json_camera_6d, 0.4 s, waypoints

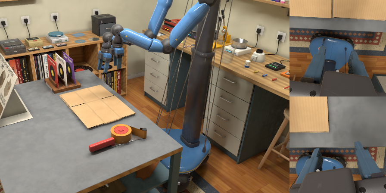R -296 -189 2062, -21 94 29, -68 -35 65, 62. L -173 -198 1868, -4 88 48, -44 -44 78, 44. Base. Camera 931, 3 -88 -48
{"right": {"position": [-0.296, -0.189, 2.062], "rotation": [-0.703, 0.059, -0.709, -0.680, -0.348, 0.645], "gripper": 0.062}, "left": {"position": [-0.173, -0.198, 1.868], "rotation": [-0.896, 0.176, -0.407, -0.441, -0.444, 0.780], "gripper": 0.044}, "base": [0.000, 0.000, 0.000]}

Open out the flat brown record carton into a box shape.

{"right": {"position": [-0.301, -0.187, 2.064], "rotation": [-0.705, 0.063, -0.707, -0.680, -0.345, 0.647], "gripper": 0.062}, "left": {"position": [-0.178, -0.196, 1.869], "rotation": [-0.897, 0.180, -0.405, -0.441, -0.442, 0.781], "gripper": 0.044}, "base": [0.057, -0.053, 0.181]}
